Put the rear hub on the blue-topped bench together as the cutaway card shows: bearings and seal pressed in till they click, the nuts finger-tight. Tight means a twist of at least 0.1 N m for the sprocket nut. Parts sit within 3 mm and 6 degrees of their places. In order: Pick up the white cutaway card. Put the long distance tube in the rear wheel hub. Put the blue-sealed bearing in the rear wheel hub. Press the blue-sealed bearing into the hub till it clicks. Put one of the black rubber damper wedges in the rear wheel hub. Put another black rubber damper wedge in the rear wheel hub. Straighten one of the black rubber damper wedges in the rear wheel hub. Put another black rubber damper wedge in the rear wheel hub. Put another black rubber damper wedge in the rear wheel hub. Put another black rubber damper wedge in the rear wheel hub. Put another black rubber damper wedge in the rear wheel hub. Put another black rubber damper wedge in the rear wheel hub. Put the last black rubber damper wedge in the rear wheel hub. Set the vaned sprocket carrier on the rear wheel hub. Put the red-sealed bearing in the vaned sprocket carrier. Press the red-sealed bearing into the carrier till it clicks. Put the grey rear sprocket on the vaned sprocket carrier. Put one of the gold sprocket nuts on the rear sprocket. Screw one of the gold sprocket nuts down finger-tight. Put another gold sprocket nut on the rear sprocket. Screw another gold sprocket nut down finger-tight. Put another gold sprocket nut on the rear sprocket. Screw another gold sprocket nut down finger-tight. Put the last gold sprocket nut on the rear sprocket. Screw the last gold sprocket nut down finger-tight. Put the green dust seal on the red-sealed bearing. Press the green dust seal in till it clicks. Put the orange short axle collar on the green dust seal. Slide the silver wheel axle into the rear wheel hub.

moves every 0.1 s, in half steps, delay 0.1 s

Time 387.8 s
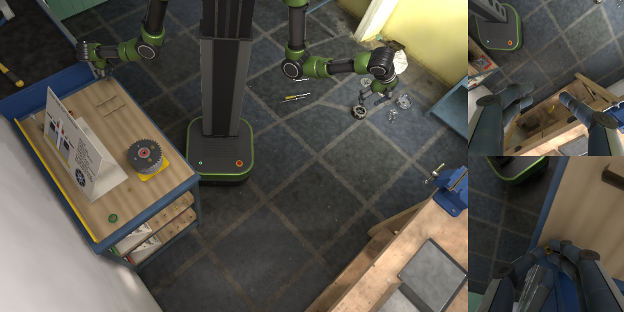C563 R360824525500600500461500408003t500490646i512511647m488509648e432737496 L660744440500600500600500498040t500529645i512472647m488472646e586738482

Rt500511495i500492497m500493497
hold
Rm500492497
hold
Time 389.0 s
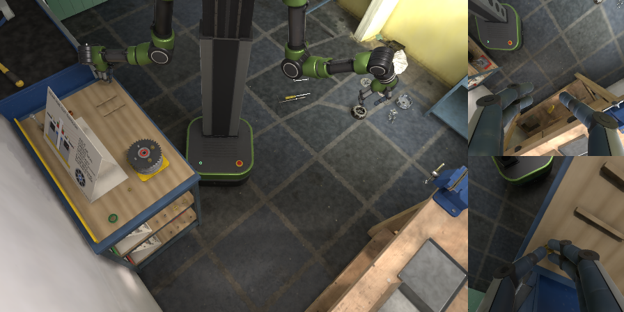C563 R366816511500600499478499403000t500493645i512511647m488509647e444740493 L660744440500600500600500498040t500529645i512472647m488472646e586738482

R568470371496450499500t500508497i500491496m500492496
R568470373496448499500
R566470373496448499500
R566472373496446499500
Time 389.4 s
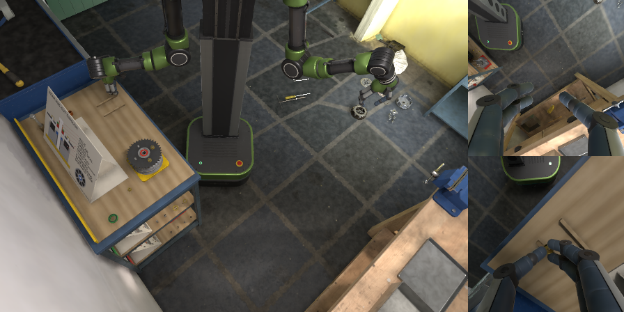C563 R379810488500600498508498400001t500492645i512511647m488509647e460741493 L660744440500600500600500498040t500529645i512472647m488472646e586738482

R568472371495446497500
R568470371493444498500
R567470369493444498500
R568470371495444497500
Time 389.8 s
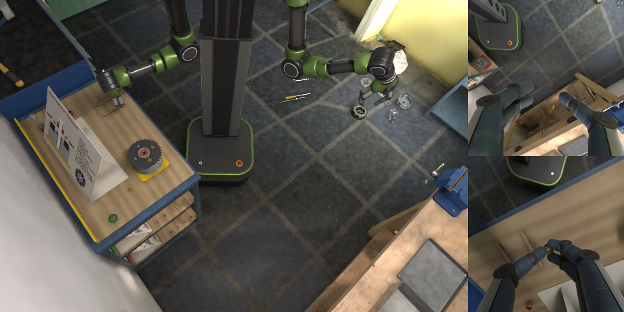C563 R390805465501600497540497409001t500492645i512511647m488509647e467740498 L660744440500600500600500498040t500529645i512472647m488472646e586738482

R567470369495446495500
R565470369495448495500
R565470369495448495500
R566470371497450497500
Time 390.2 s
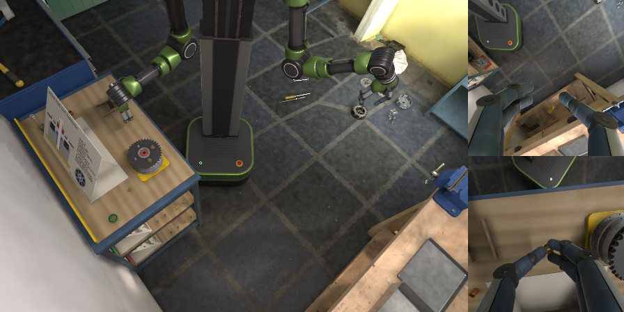C563 R402799442504600496568494427000t500492645i512511647m488509647e464740501 L660744440500600500600500498040t500529645i512472647m488472646e586738482

R566470371497452497500
R562472381497456497500
R554476396496462495500
R538488423497474497500
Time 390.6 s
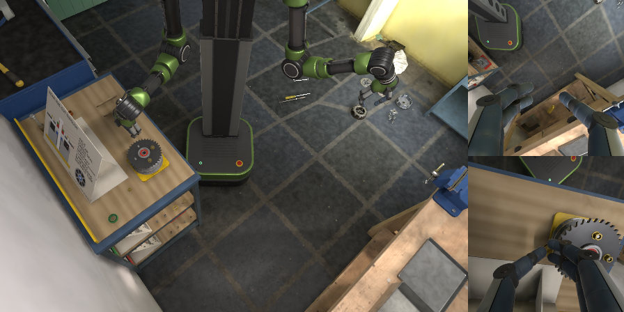C563 R415794418507600497587493451000t500492645i512511647m488509647e457741492 L660744440500600500600500498040t500529645i512472647m488472646e586738482

R525498449497484497500
R512502476498492499500
hold
hold
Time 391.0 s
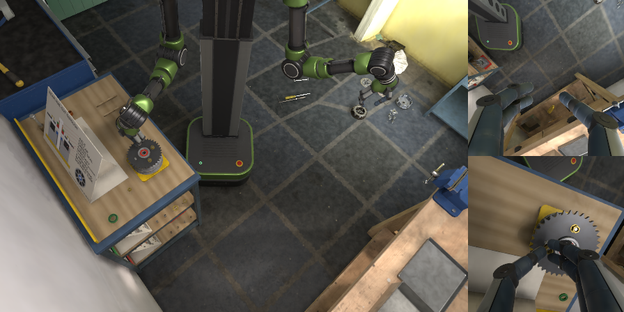C563 R418794411508600497590492458000t500492645i512511647m488509647e456741488 L660744440500600500600500498040t500529645i512472647m488472646e586738482

hold
hold
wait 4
R499508502498500494500
R496518501497500490500
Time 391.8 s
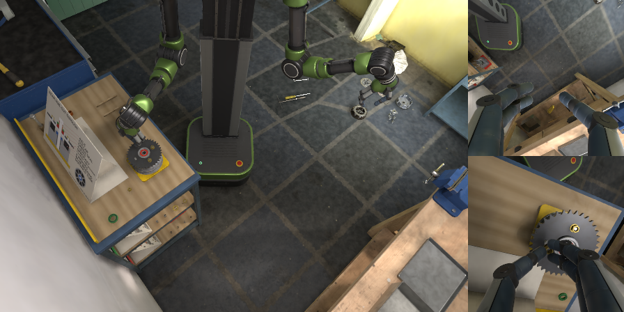C563 R418794411508600496590491458000t500492645i512511647m488509647e456741488 L660744440500600500600500498040t500529645i512472647m488472646e586738482

R494526502495498489500
R494528502495498491500
R497524503
R499520502
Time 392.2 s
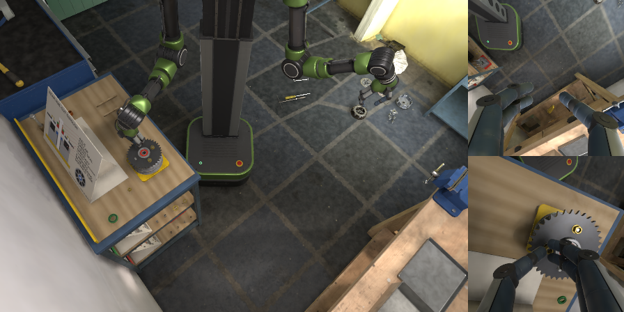C563 R418798411514599494590485459000t500492645i512511647m488509647e456741488 L660744440500600500600500498040t500529645i512472647m488472646e586738482

hold
hold
hold
hold
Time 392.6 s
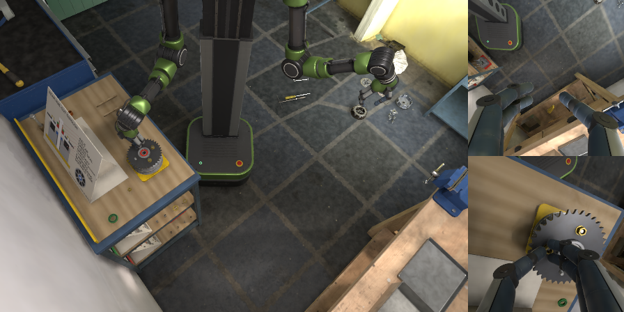C563 R418800411514599494590484459000t500492646i512511647m488509646e456741488 L660744440500600500600500498040t500529645i512472647m488472646e586738482

R500498500499500498500t500506498i500493498m500495498
R502492499t500502499i500498499m500498499
R506490498t500499500i500501500m500501500
R512488497t500498500i500502500m500502500
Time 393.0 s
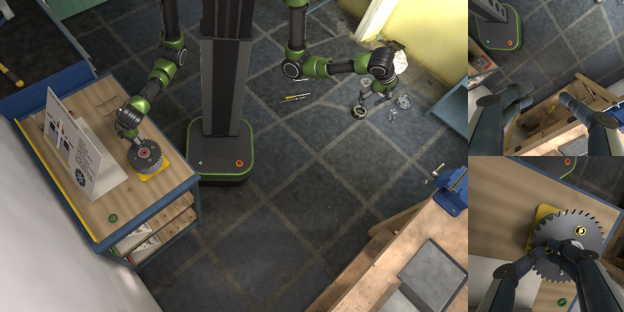C563 R418799411515599494590484459002t500491646i512511647m488509646e456741488 L660744440500600500600500498040t500529645i512472647m488472646e586738482

R515492496t500498499i500504500m500504500
R520496490t500498499i500505500m500505500
R531498469t500490498i500512500m500512500
R538500450t500481497i500519500m500519500
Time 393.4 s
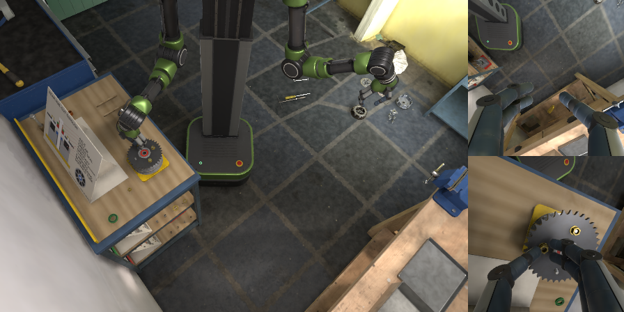C563 R421798409515599494590484459019t500479647i512516647m488514646e456741487 L660744440500600500600500498040t500529645i512472647m488472646e586738482

R535500461t500478496i500521500m500521500
R524502491t500483496i500514500
R507500517t500491499
R495498526t500501501
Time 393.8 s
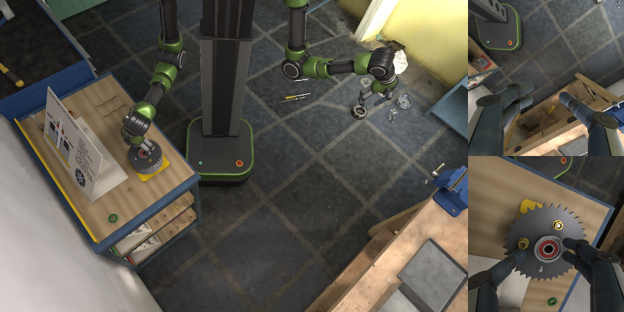C563 R426799405515599494590484459059t500458643i512535647m488533646e455741484 L660744440500600500600500498040t500529645i512472647m488472646e586738482

R495498528t500506502
R505500526t500507502m500501500
R517500516t500507502
R523500508t500506501
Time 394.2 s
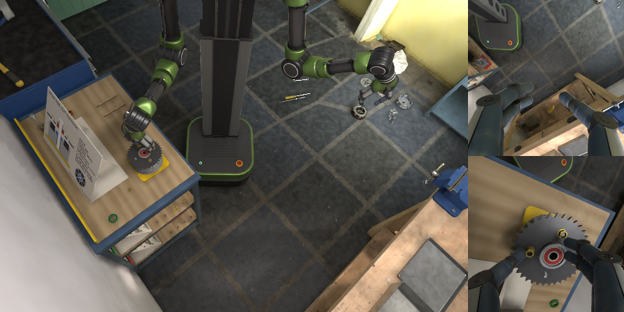C563 R426798409515599493590484459059t500460646i512536647m488535646e456741489 L660744441500600500600500498040t500529645i512472647m488472646e586738482

R524500512t500507500
R515500515t500508500
R480498510t500509499
R449498496
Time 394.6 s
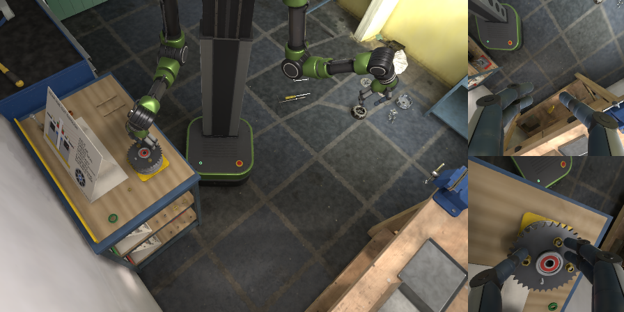C563 R429799411515599494590484459054t500465646i512536647m488536646e457741491 L660744440500600500600500498040t500529645i512472647m488472646e586738482

R460500468
R495500445t500501500
R518502460t500499500
R518500491
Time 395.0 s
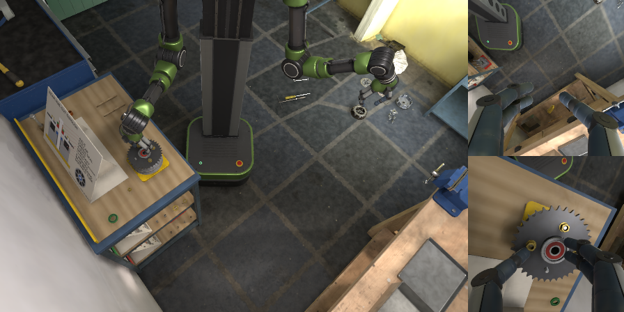C563 R424799405515599494590483459052t500467646i512536647m488536646e455741485 L660744440500600500600500499040t500529645i512472647m488472646e586738482

R505498519t500497500
R497498528t500496500
R500498531
R507500531t500497500
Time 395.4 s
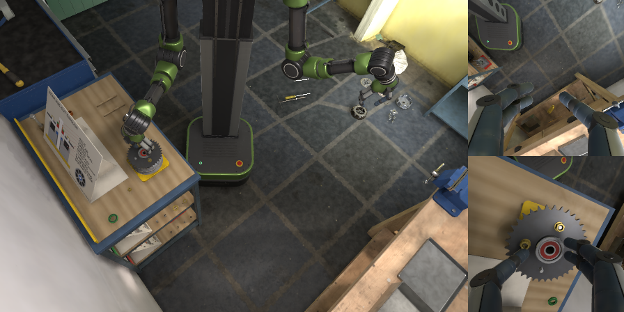C563 R425798406515599493590484459054t500464646i512536647m488536646e456741486 L660744440500600500600500498040t500529645i512472647m488472646e586738482

R517502524
R525500514t500503500
R525500514
R515500515t500507499
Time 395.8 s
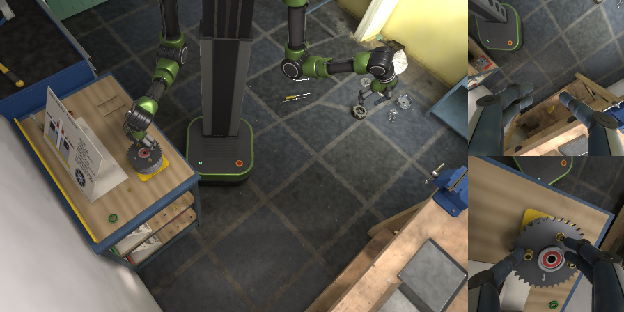C563 R427799410515599494590484459061t500458646i512536647m488536646e457741489 L660744441500600500600500498040t500529645i512472647m488472646e586738482

R479500508t500507499
R449500496t500506499
R460500468
R496500447t500502500
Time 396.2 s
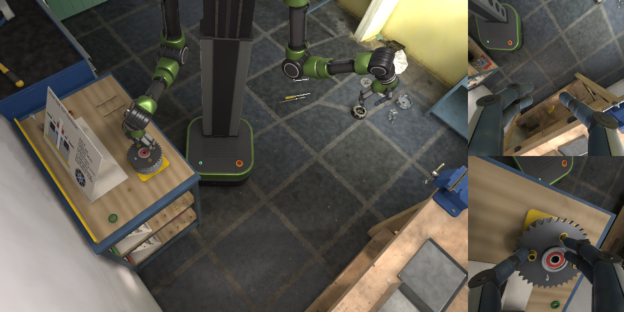C563 R423799409515599494590483459053t500465645i512536647m488536646e456741488 L660744440500600500600500498040t500529645i512472647m488472646e586738482

R518500462t500499501
R519498493t500498501
R505498519
R497498528
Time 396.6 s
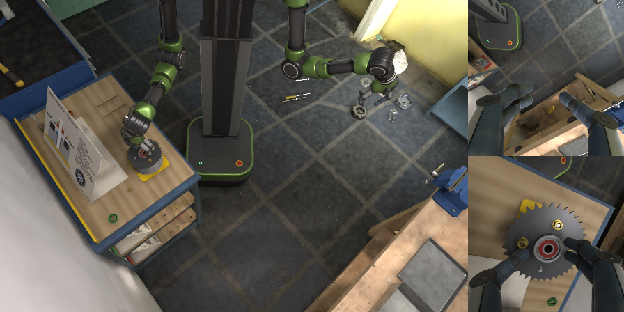C563 R426799404515599494590484459054t500464646i512536647m488536646e455741484 L660744440500600500600500498040t500529645i512472647m488472646e586738482

R498500530t500499500
R507502531
R517502524
R525500514
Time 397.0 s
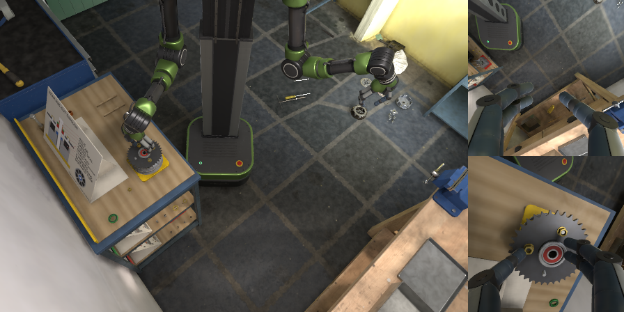C563 R426799409515599493590484459059t500459646i512536647m488536646e456741489 L659744440500600500600500498040t500529645i512472647m488472646e586738482

R525500514t500505499
R517500516t500507499
R480500510t500508499
R449498496t500506500
